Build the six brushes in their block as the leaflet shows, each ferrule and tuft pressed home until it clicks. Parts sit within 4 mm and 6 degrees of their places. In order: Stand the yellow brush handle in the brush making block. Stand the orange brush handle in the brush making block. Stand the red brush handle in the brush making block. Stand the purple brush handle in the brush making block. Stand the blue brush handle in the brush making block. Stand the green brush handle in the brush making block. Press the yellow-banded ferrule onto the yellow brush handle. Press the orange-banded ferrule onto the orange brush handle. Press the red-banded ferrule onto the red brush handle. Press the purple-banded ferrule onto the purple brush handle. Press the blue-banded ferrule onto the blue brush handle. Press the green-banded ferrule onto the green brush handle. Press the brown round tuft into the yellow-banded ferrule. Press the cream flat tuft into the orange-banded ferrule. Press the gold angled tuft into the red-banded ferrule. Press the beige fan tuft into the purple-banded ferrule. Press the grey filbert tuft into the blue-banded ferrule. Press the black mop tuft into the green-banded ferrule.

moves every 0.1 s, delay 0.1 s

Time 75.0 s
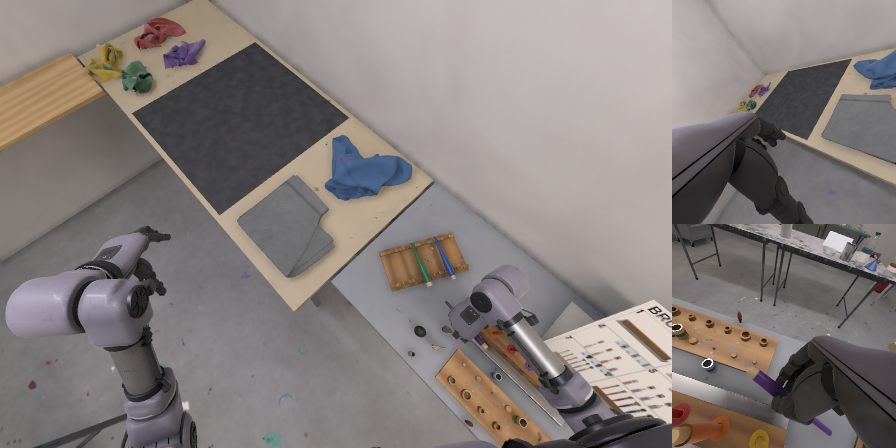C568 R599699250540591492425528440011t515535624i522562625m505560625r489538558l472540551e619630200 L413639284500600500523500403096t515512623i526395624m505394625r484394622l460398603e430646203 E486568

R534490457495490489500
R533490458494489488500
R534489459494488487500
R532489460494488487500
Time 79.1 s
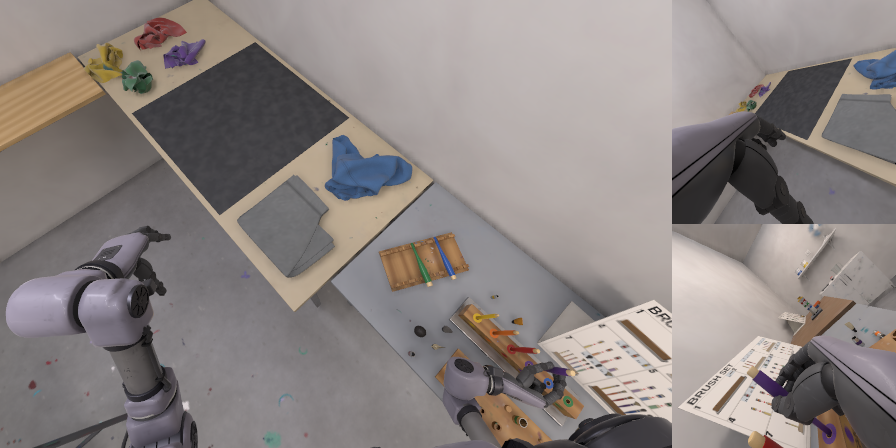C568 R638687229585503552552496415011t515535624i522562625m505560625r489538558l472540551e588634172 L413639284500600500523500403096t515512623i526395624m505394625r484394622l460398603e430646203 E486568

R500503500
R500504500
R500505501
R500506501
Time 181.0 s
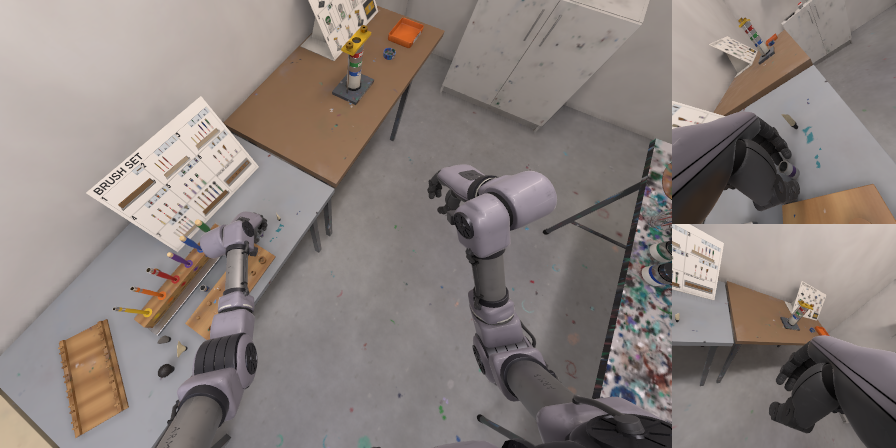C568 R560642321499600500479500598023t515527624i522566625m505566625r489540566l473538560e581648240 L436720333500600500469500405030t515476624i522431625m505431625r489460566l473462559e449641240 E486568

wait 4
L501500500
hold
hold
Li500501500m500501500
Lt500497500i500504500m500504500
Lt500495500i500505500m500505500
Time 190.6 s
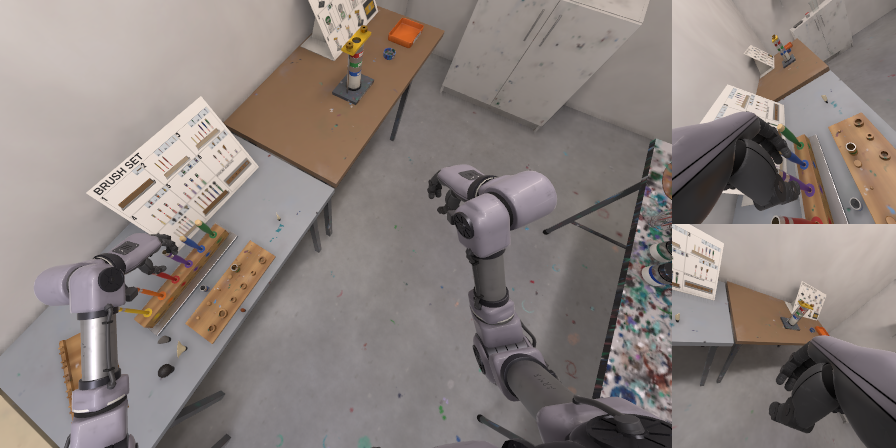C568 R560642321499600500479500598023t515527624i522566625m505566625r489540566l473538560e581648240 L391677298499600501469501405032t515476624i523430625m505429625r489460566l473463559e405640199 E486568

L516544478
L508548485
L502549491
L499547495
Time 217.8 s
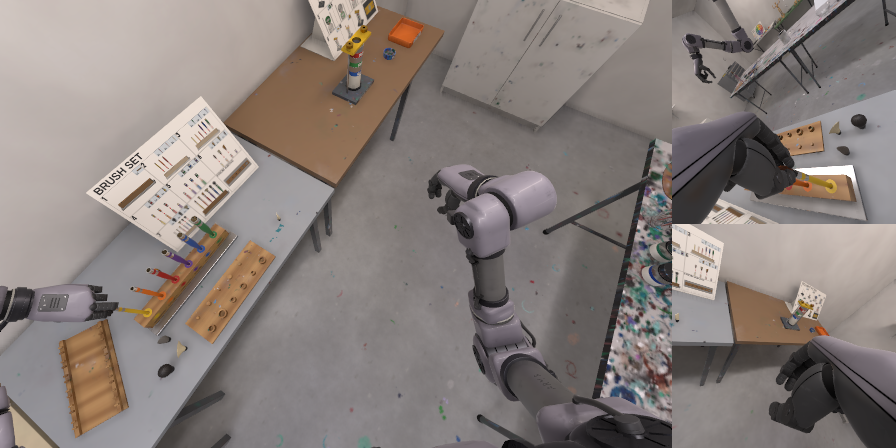C568 R560642321499600500479500598023t515527624i522566625m505566625r489540566l473538560e581648240 L360675269500599514400499505002t515462624i521446625m505444625r488458556l472460551e382619203 E486568

L500505500
L500505500
L500505500
hold
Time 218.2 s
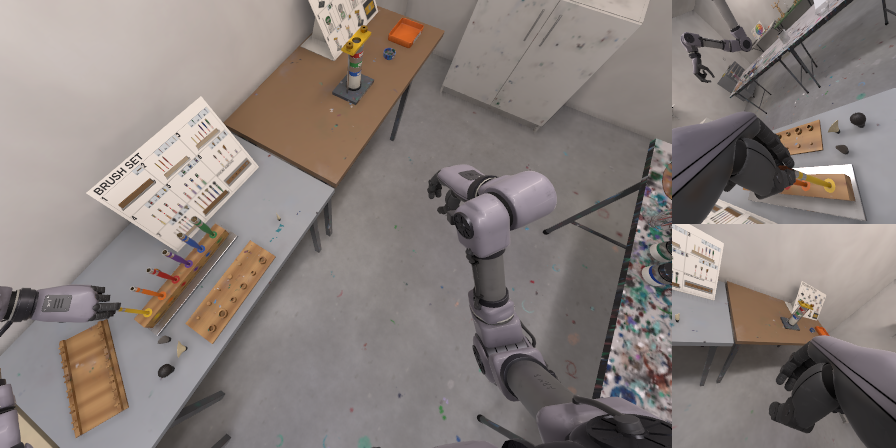C568 R560642321499600500479500598023t515527624i522566625m505566625r489540566l473538560e581648240 L359676269500599514400499505002t515462624i521446625m505444625r488458556l472460551e383619204 E486568

L501500500
hold
hold
hold
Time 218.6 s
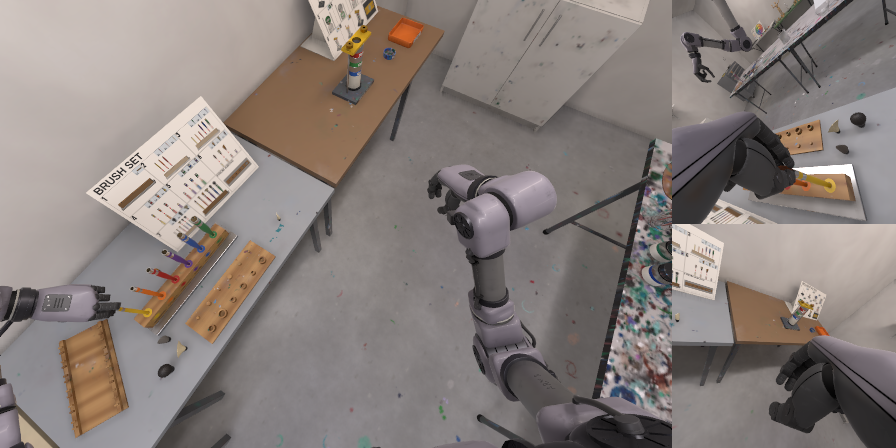C568 R560642321499600500479500598023t515527624i522566625m505566625r489540566l473538560e581648240 L360676269500599514400499505002t515462624i521446625m505444625r488458556l472460551e383620204 E486568

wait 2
Lt501487495m500507497r500499500
Lt500494498i500503499m500503499
Lt500501500i500499500m500499500r500501500
Lr500501500
Li500499500
Lt500501500i500499500m500499500
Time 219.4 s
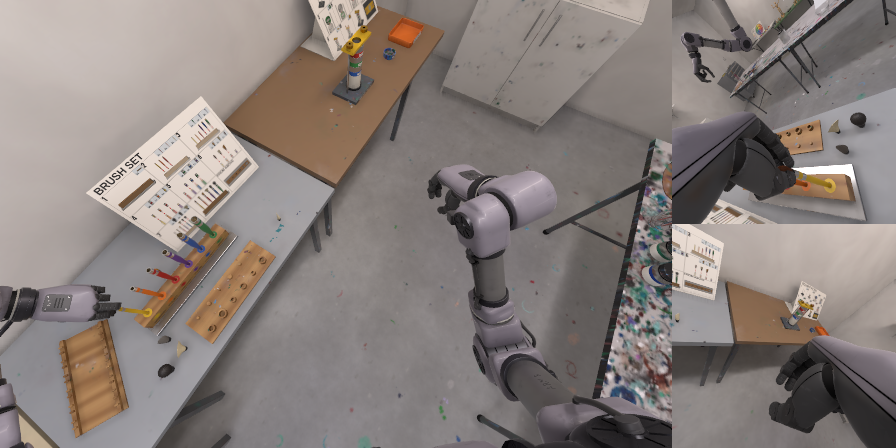C568 R560642321499600500479500598023t515527624i522566625m505566625r489540566l473538560e581648240 L360676269500599514400499505005t515464624i521445625m505443625r488458556l472460551e383620204 E486568

Lt500502500i500498500m500498500
Lt500506500i501493500m500494500r500500502l500501501
Lt500509500i501488500m500489500r500501505l500501504
Lt500507500i501490500m500492500r500502506
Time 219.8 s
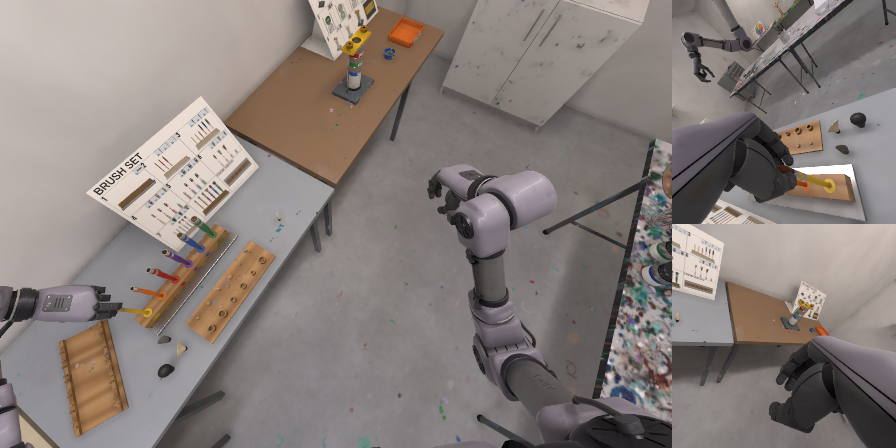C568 R560642321499600500479500598023t515527624i522566625m505566625r489540566l473538560e581648240 L360676269500599514400499505013t515468624i522440625m505439625r488458557l472460551e383620204 E486568

Li500495500m500496500r500502506l500501505
Lr500501505l500501504
Ll500501504
L500494500r500500502l500501503
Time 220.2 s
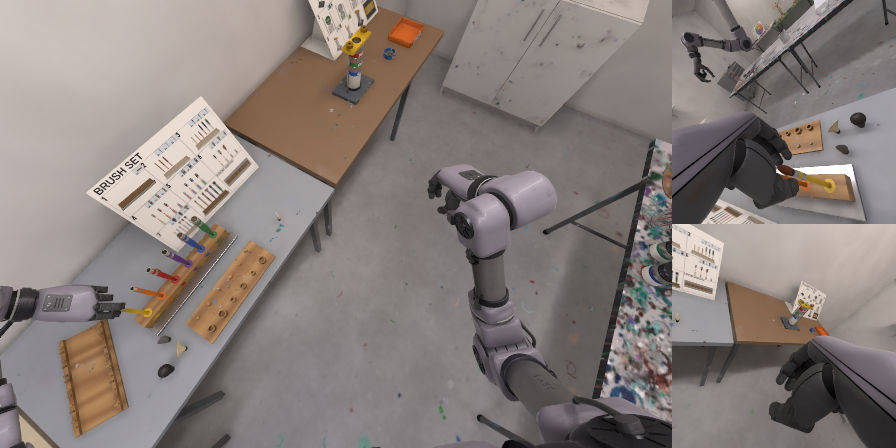C568 R560642321499600500479500598023t515527624i522566625m505566625r489540566l473538560e581648240 L360676269500599514400499505025t515473624i522433625m505433625r489460564l473461557e383620204 E486568

L499486500
L500480500500499500500
L502478502500497500500
L511481506500494500500
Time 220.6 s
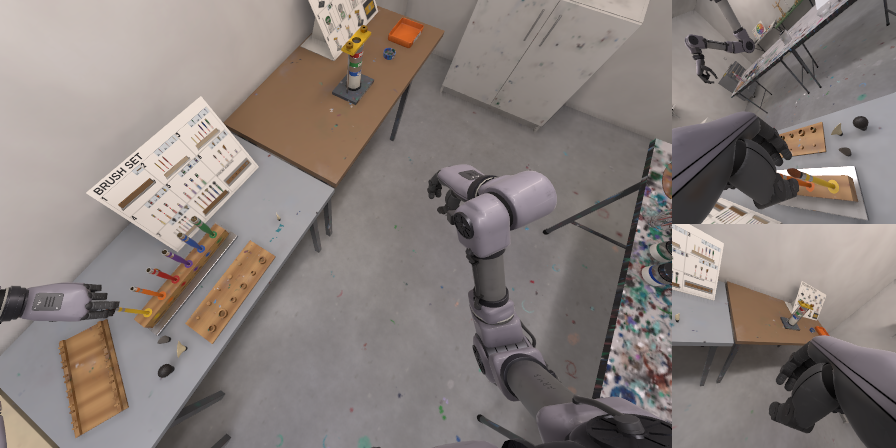C568 R560642321499600500479500598023t515527624i522566625m505566625r489540566l473538560e581648240 L360670269500599514400499504026t515473624i522433625m505433625r489460566l473462559e381617202 E486568

L521485511500490500500
L533492516500486499500
L542499518500485499500
L543504516500486499500
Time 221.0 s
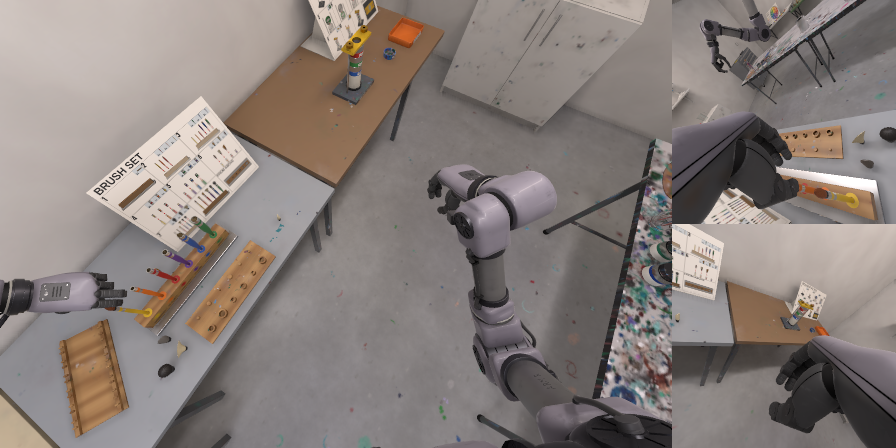C568 R560642321499600500479500598023t515527624i522566625m505566625r489540566l473538560e581648240 L370665274497599513401499488026t515473624i522433625m505433625r489460566l473462559e379615196 E486568

L537507512500488499500
L527509508501491499500
L518509505501495499500
L510506503501497500500
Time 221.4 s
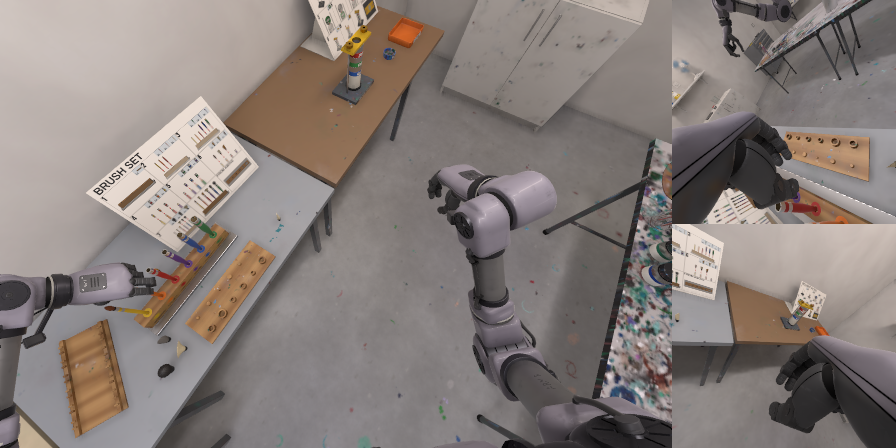C568 R560642321499600500479500598023t515527624i522566625m505566625r489540566l473538560e581648240 L383668278496599513404499473026t515473624i522433625m505433625r489460566l473462559e382619192 E486568

L504502501500499500500
hold
hold
hold
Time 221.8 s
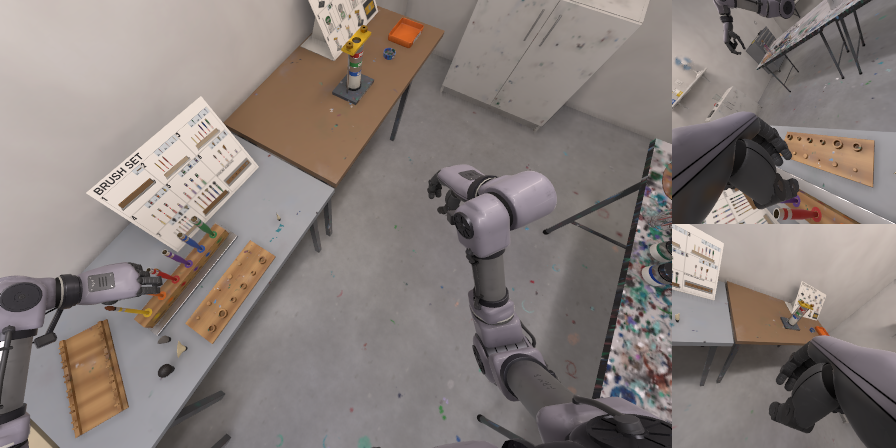C568 R560642321499600500479500598023t515527624i522566625m505566625r489540566l473538560e581648240 L385669278496599513404500472026t515473624i522433625m505433625r489460566l473462559e384621191 E486568

B502503495
B505509484
B511518469
B516526454
B521532443
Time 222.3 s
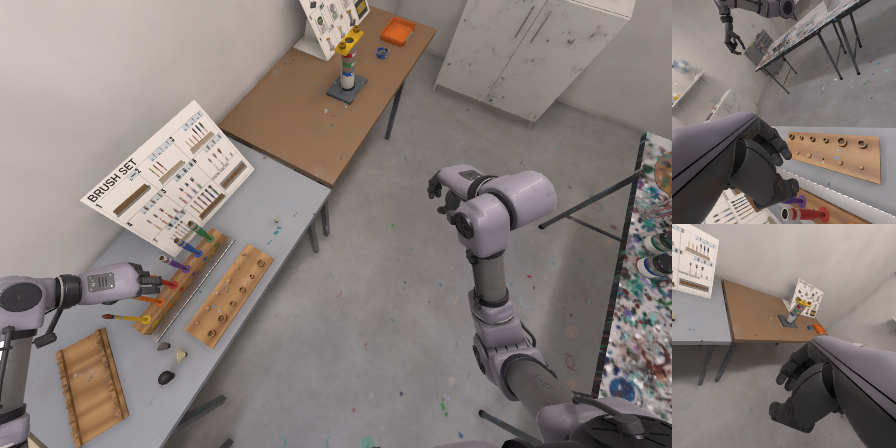C568 R557644317499600500478500598023t515527624i522566625m505566625r489540566l473538560e578650236 L382671273496599513404500471026t515473624i522433625m505433625r489460566l473462559e381623186 E486568

B524537434
B527541427
B529543423
B528542425
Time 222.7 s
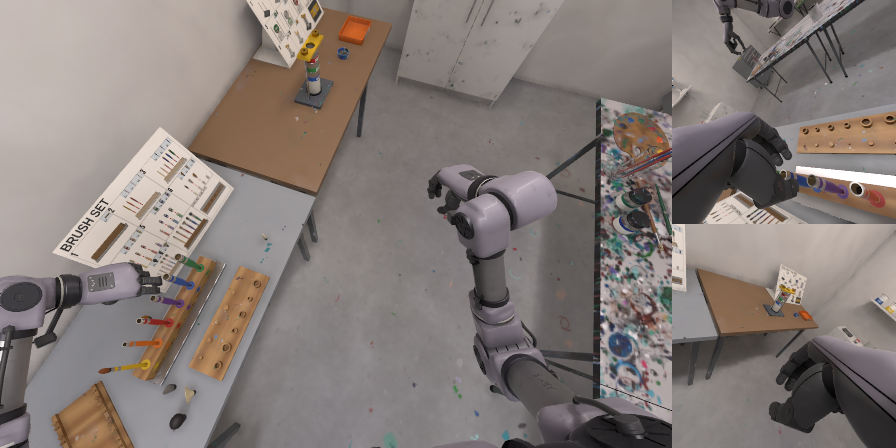C568 R560640324499600500479500598023t515527624i522566625m505566625r489540566l473538560e581646243 L385667282496599512404500473026t515473624i522433625m505433625r489460566l473462559e383619195 E486568

B527540427
B523535436
B520530445
B515524458
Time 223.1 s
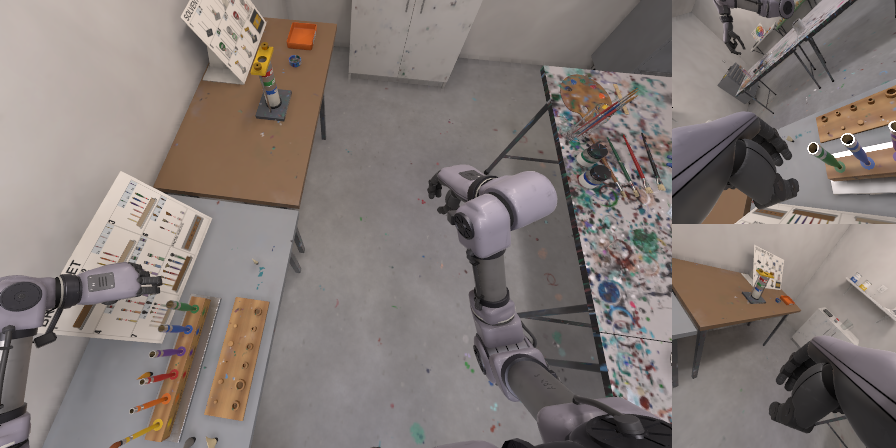C567 R562642319499600500478500598023t515527624i522566625m505566625r489540566l473538560e583649238 L387669276496599512404499472026t515473624i522433625m505433625r489460566l473462559e386622189 E486568

B510517471
B505508486
hold
L502501500
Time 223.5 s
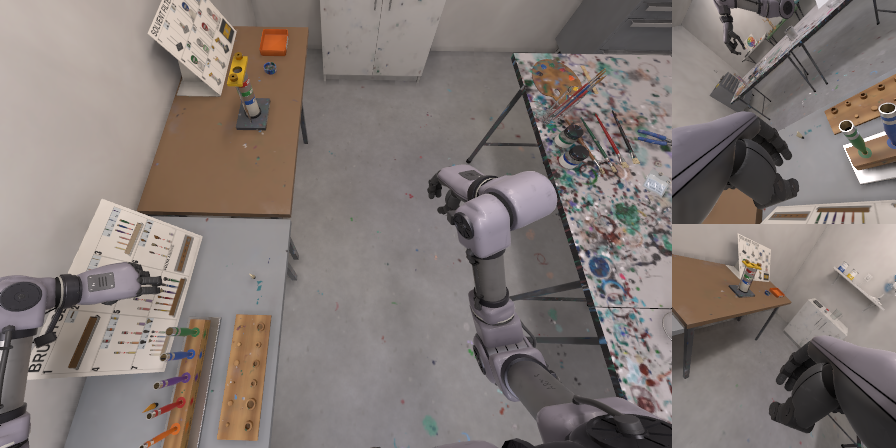C568 R558644324499600500477500597023t515527624i522566625m505566625r489540566l473538560e581650243 L384671277495599512405499470026t515473624i522433625m505433625r489460566l473462559e385623190 E486568

hold
hold
hold
hold
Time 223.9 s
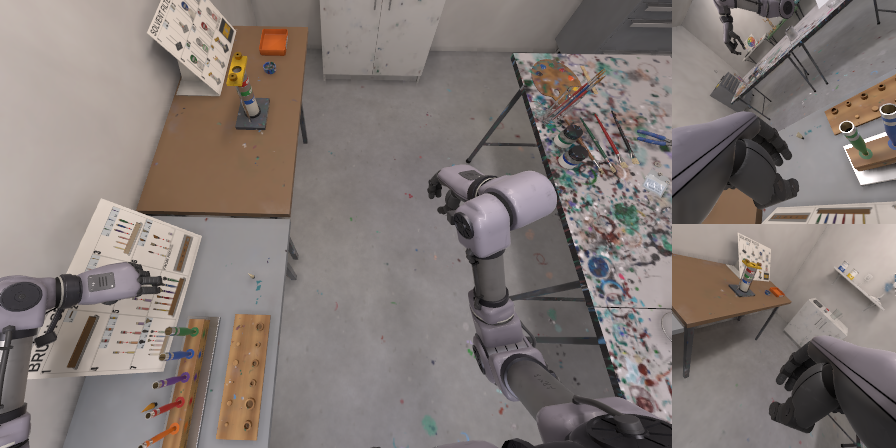C568 R558644324499600500477500597023t515527624i522566625m505566625r489540566l473538560e581650243 L384671277496599513405500470026t515473624i522433625m505433625r489460566l473462559e385623190 E486568

E504500
E521500
E549500
E583500
E614500
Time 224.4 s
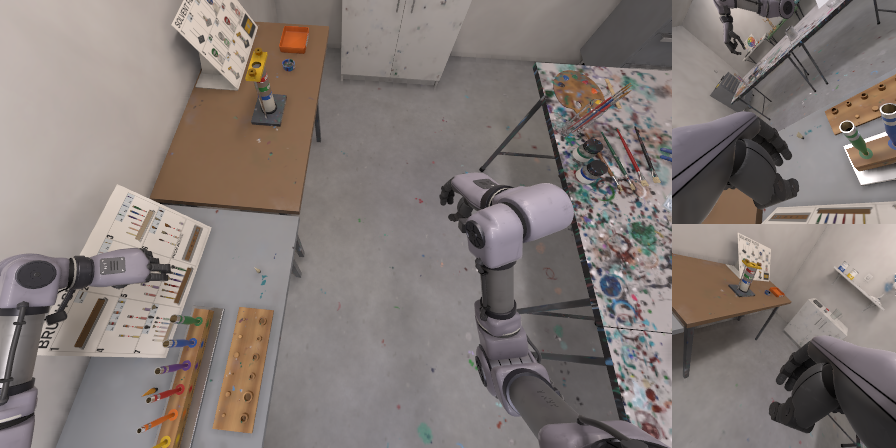C568 R568641317499600500484500599023t515527624i522566625m505566625r489540566l473538560e585647235 L391668284497599513403500477026t515473624i522433625m505433625r489460566l473462559e385620197 E493568

E639501
E655501
E659501
E653500
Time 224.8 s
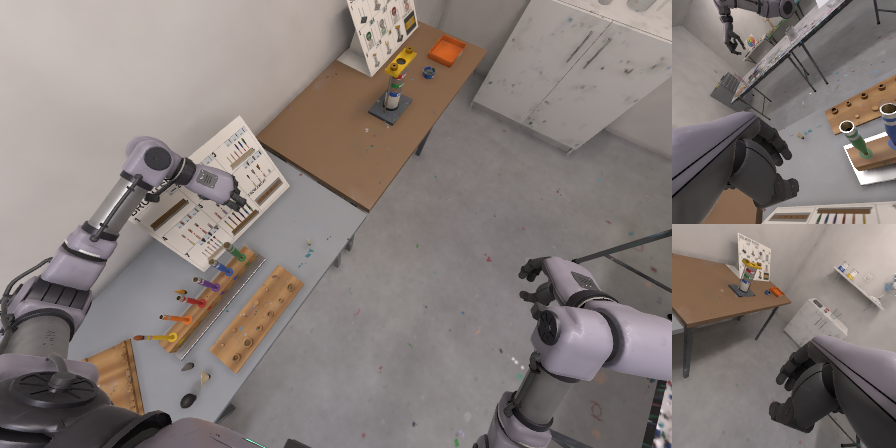C568 R598642273499600500536500593023t515527624i522566625m505566625r489540566l473538560e571648194 L428668333503599513404500529026t515473624i522433625m505433625r489460566l473462559e379621261 E526568

E636500
E611500
E579501
hold
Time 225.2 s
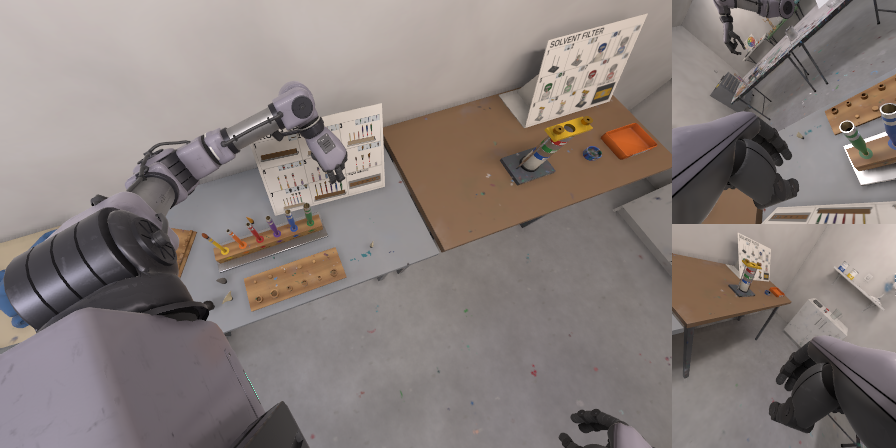C569 R603643207500600500582500558023t515527624i522566625m505566625r489540566l473538560e537649156 L496670351510599509437500578026t515473624i522433625m505433625r489460566l473462559e415622319 E558568

hold
hold
hold
hold
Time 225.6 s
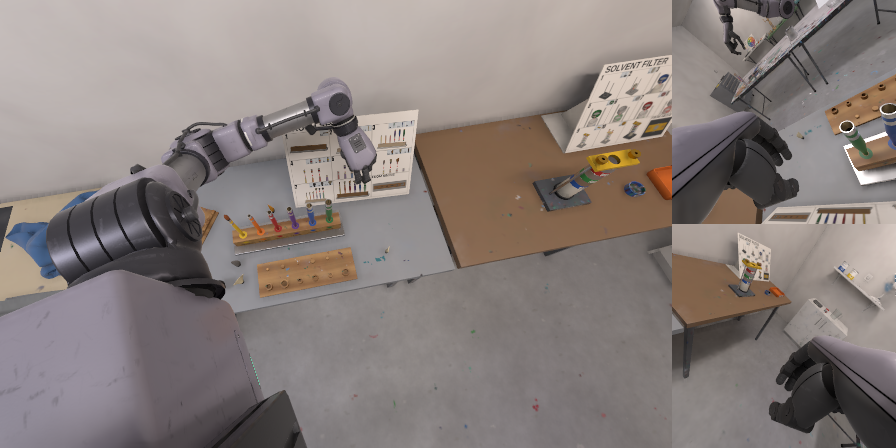C569 R597638197500600501590500544023t515527624i522566625m505566625r489540566l473538560e523644158 L515665358511599507450500587026t515473624i522433625m505433625r489460566l473462559e429617339 E564568

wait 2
L504506494500499500500
L509513487500497500500
L516523476500491500500
L521530469500486500500
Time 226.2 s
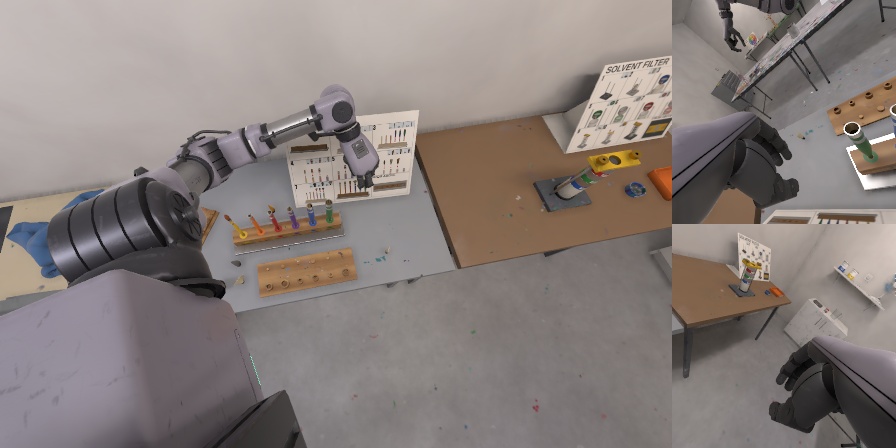C569 R597638197500600500590500543023t515527624i522566625m505566625r489540566l473538560e523644158 L517668354511599507448500585026t515473624i522433625m505433625r489460566l473462559e431620336 E564568

L524534463500483500500
L526534462500482500500
L527535459500481500500
L526533459500482500500
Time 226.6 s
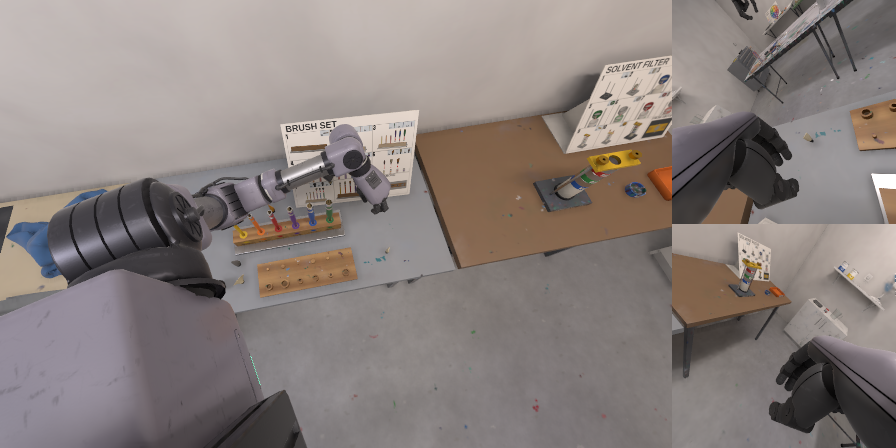C569 R597638197500600500590500543023t515527624i522566625m505566625r489540566l473538560e523644158 L528682339509599509428500570026t515473624i522433625m505433625r489460566l473462559e437636318 E564568

L526533459500482500500
L527534460500482500500
L525532463501485500500
L519528470501489500500
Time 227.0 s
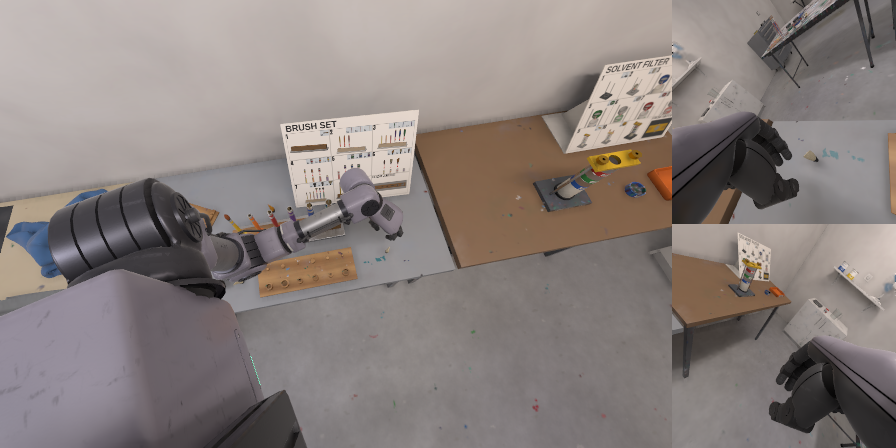C569 R597638197500600500590500543023t515527624i522566625m505566625r489540566l473538560e523644158 L538696322506599510413500549026t515473624i522433625m505433625r489460566l473462559e447648291 E564568

L512523481501494500500
L506518490
L503510496
hold
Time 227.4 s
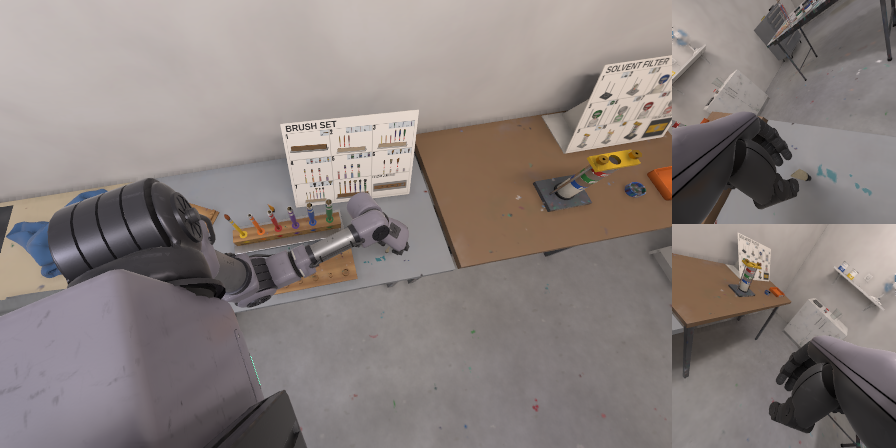C569 R597638197500600500590500543023t515527624i522566625m505566625r489540566l473538560e523644158 L543705315505599511409500542026t515473624i522433625m505433625r489460566l473462559e454649278 E564568

hold
hold
L500506500500499500500
L500513501
L501517500
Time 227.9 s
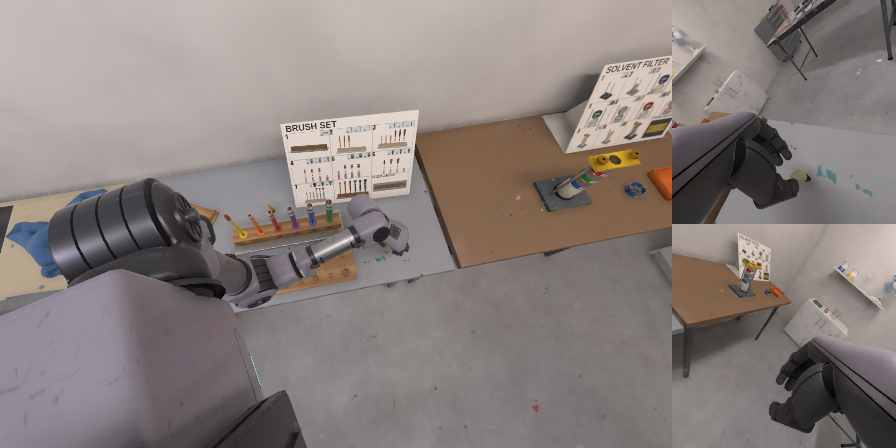C569 R597638197500600501590500543023t515527624i522566625m505566625r489540566l473538560e523644158 L543706315505599511409500542026t515473624i522433625m505433625r489460566l473462559e454649277 E564568

L501518500
L501516500
L500512500
L500506500
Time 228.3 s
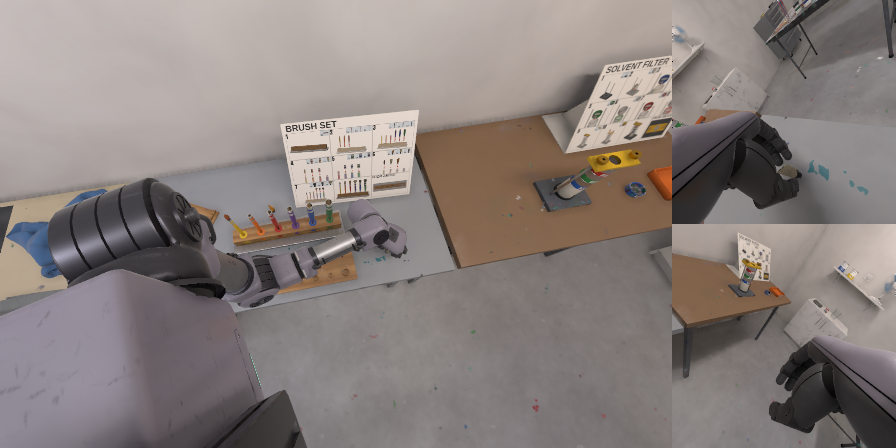C569 R597638197500600500590500543023t515527624i522566625m505566625r489540566l473538560e523644158 L543713315505599511409500542026t515473624i522433625m505433625r489460566l473462559e455649278 E564568

hold
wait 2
Lt500497500i500503500m500503500
Lt500496500i500505500m500504500
Lt500496500i500505500m500504500
